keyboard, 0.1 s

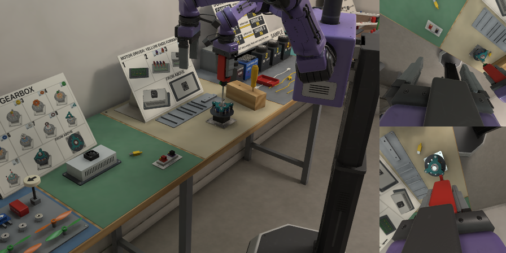R 149 646 1647, 0 100 0, 64 0 -76, 46. L 7 521 1424, 0 100 0, 32 0 95, 94. Base. Camera 895, 1 48 88, 100 -2 0

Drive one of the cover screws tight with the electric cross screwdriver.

R> a1 f3 w1 x10
